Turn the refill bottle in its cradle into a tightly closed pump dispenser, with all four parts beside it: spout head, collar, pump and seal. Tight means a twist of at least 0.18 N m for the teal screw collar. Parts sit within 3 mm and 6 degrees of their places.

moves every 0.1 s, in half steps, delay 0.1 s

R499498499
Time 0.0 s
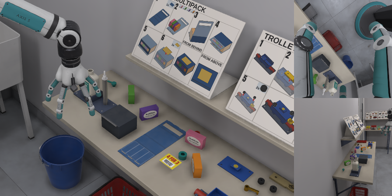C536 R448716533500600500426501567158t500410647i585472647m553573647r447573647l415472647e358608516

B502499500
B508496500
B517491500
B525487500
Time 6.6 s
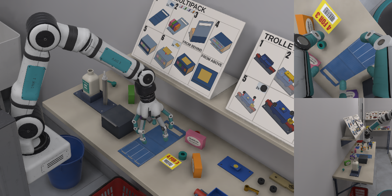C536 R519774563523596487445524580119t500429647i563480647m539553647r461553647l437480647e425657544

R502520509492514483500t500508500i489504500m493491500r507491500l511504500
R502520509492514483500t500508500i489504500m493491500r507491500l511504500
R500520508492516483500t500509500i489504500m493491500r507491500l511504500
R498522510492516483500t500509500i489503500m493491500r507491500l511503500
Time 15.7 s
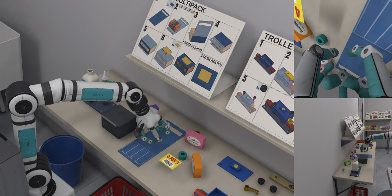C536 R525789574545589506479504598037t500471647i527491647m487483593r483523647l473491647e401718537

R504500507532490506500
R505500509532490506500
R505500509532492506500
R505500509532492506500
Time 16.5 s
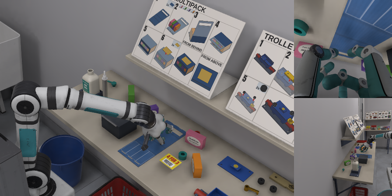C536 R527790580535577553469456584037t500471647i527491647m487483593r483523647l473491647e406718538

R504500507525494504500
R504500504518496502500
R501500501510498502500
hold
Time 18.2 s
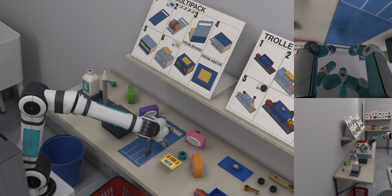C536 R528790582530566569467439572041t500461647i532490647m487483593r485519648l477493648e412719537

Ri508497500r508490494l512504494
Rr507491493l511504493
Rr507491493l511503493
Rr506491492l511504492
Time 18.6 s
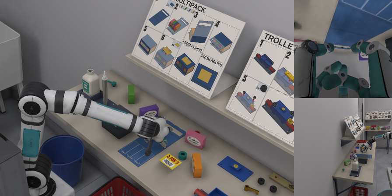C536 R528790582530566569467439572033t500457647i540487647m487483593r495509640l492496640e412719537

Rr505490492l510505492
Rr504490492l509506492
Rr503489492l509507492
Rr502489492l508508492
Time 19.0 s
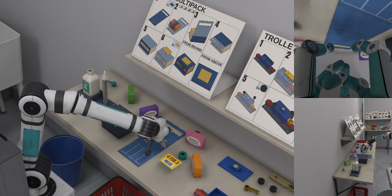C536 R528790582530566569467439572031t500457647i541486647m487483593r502506635l500494635e412719537

Rr501489491l508508491
R501498501500506500500r501488491l508509491
R504500502500514500500r500488491l507509491
R507500502500524500500r500488491l507509491
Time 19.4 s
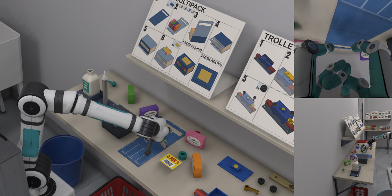C536 R529790583532566568469439573031t500457647i541486647m487483593r506504632l503494631e412719537

R511502503500530500500
R510502505500532500500l507510491
R511502503500532500500l506510492
R511504503500534500500l506510492
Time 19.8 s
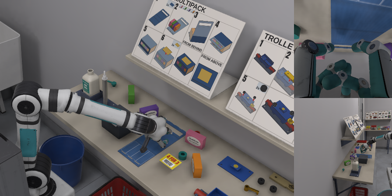C536 R531790583546566560486439578032t500457647i541486647m487483593r507504630l505494630e407718537

R513504505500534500500
R513504505500532500500
R513502505499532501500
R513502505499534501500
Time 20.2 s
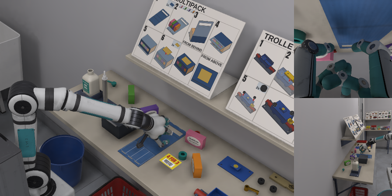C536 R535792584559566547506439579032t500457647i541486647m487483593r507504630l505494629e403718537

R513502505500534500500
R511502503500530500500
R511502503500528500500
R511502503500526500500
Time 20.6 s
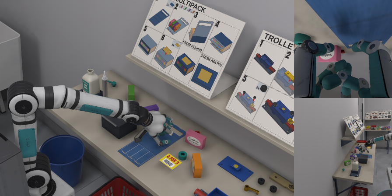C536 R537792584568567531524440576032t500457647i541486647m487483593r507504630l505494629e402718537

R508502503500524500500
R508502503501524501500
R510502502501526501500
R511502501500528500500
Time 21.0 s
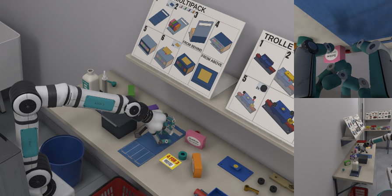C536 R540793585572567519538440570032t500457647i541486647m487483593r507504630l505494629e404718538

R513502502500530500500
R514502503500532500500
R515502505500532500500
R514500503500534500500
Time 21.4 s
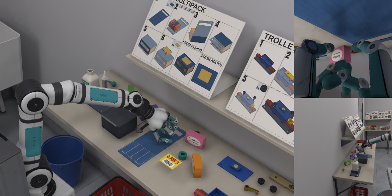C536 R542794586574567502553440560032t500457647i541486647m487483593r507504630l505494629e409718541

R515500502500534500500
R515502505500534497500
R515504505499534499500
R515504505500532500500
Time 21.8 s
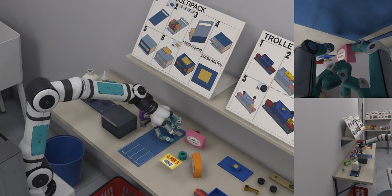C536 R546794586572567483566440545032t500457647i541486647m487483593r507504630l505494629e417720546

R518504511500532500500
R522502515501532501500
R526502520501532501500
R530502524501534501500
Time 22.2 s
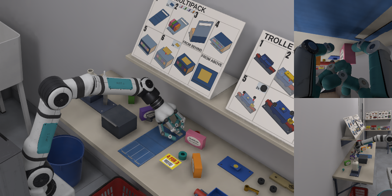C536 R550795589565568466576440527032t500457647i541486647m487483593r507504630l505494629e427723554

R531504531501530501500
R532504533501520501500
R533502530501512501500
R534500528503506503500
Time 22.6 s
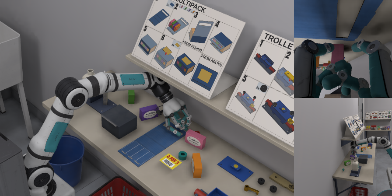C536 R557796596557569455580442511032t500457647i541486647m487483593r507504630l505494629e439731564

R533500527
R526500520501500501500
R516500515
hold
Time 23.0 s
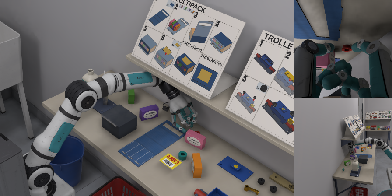C536 R563797601554571455582443509032t500457647i541486647m487483593r507504630l505494629e447737570

hold
R500498497
hold
hold
R503500497501500501500
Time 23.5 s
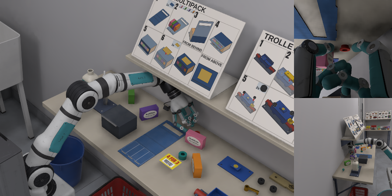C536 R564797602554571455582443509032t500457647i541486647m487483593r507504630l505494629e448738570

R509500495503500503500
R515502492503500503500
R516502491501500504500
R516502491501500504500
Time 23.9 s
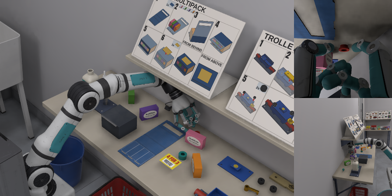C536 R566797601553572456583444508032t500457647i541486647m487483593r507504630l505494629e449739570

R516502491503502503500
R515502489503502503500
R513504488504502504500
R515506487
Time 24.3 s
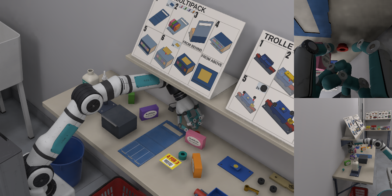C536 R569798599551574456584447507032t500457647i541486647m487483593r507504630l505494629e453742571

R513506485503502503500
R510504488503502503500
R508502490
R503502494501500501500
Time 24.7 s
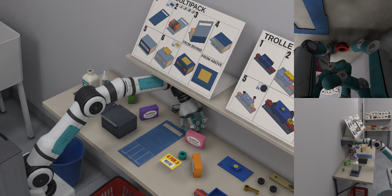C536 R572800597548577457586449504032t500457647i541486647m487483593r507504630l505494629e456744570

hold
Rt500501499
Rt500501498
Rt500511499i493503500
Rt500509500
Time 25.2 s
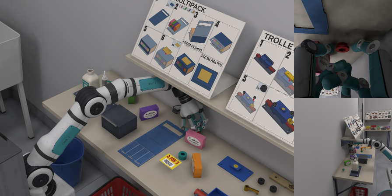C536 R573800596547577458586449504031t500459646i541487647m487483593r507504630l505494629e456744570

Rt500506501i492503500
hold
hold
Rt500502500i496500500
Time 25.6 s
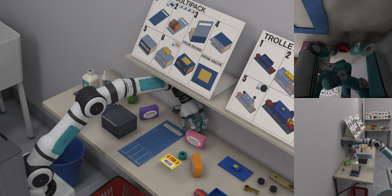C536 R573800596547577458586449504026t500467646i533490647m487483593r507504630l505494629e456744570

Rt500503500i495500499
Rt500505499i494500499
Rt500505498i495499499
Rt500505498i496498499
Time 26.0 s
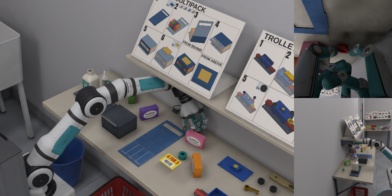C536 R573800596547577458586449504024t500470646i530491647m487483593r507504630l505494629e456744570

R499498499t500502498i499497499
Rt500499499i502496499
Rt500496500i504495500
Rt500493501i507498500
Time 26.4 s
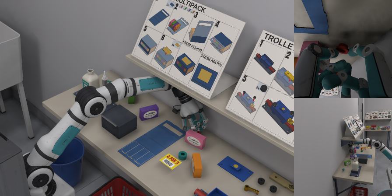C536 R573800596547577458586449504023t500471645i530489646m487483593r507504630l505494629e456744570

Rt500488501i507499500
Rt500486501i508500499
Rt500494501i505499500
Rt500501501i502499501
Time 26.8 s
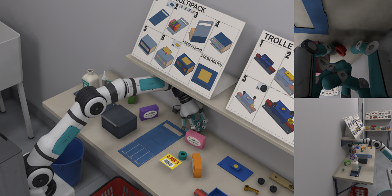C536 R573800596547577458586449504032t500457646i538488645m487483593r507504630l505494629e456744570

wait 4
Rt500499500
hold
hold
R500500500r500496497l502503497
R501502499
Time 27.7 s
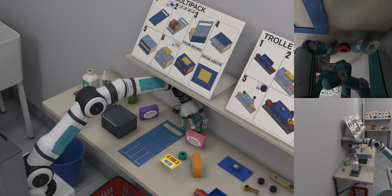C536 R573800596547577458586449504031t500459647i539487646m487483593r507504630l505494629e456744570

R503504497
R503504497t500501499
Rt500502499
R500502497
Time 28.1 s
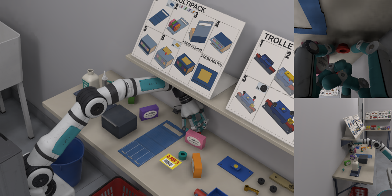C536 R573801596547577458586449504030t500461646i538487646m487483593r508504629l505493629e457745570

hold
Rt500499501i501500501
Rt500501501i499500500l502503497
hold
Rt500501501i499500500
Rt500501501
Rt500501501
Rt500502500
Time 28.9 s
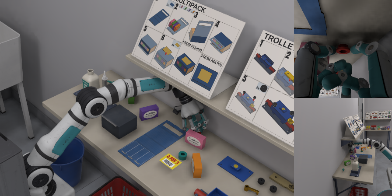C536 R573801596547577458586450504028t500464646i537489646m487483593r508504629l505492628e457745570

Rt500503500
Rt500504499
Rt500501499i500500501
Rt500499500i499500500
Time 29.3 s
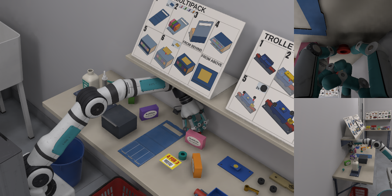C536 R573801596547577458586449504026t500467647i536489646m487483593r508504629l505492628e457745570

hold
hold
R497496500
R493492501
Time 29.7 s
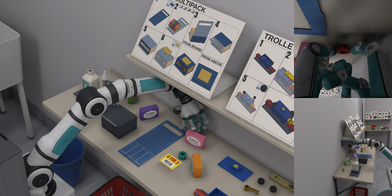C536 R573801596547577458586449504027t500466646i535489646m487483593r508504629l505492628e457745570

R490490504
R487488506
R485490508497500497500
R483490508497498494500
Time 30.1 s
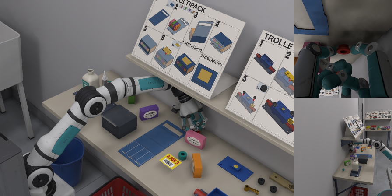C536 R572800597547577458586449504027t500466646i535489646m487483593r508504629l505492628e455744570

R484492506497498494500
R483492505496498496500
R483496505496498496500
R481494506
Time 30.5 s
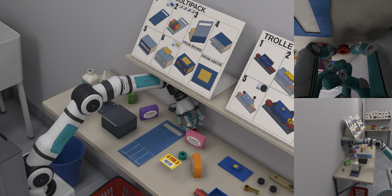C536 R568798599551574456584446507027t500466646i535489646m487483593r508504629l505492628e452741570

R481492506499500496500
R483492505496500496500
R487492504496498496500
R491494502
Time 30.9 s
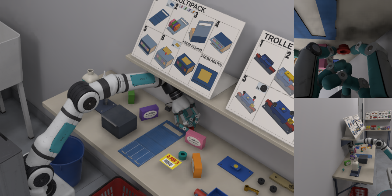C536 R565797600554572455582444508027t500466646i535489646m487483593r508504629l505492628e449739570

R494498500
hold
R499498499
hold
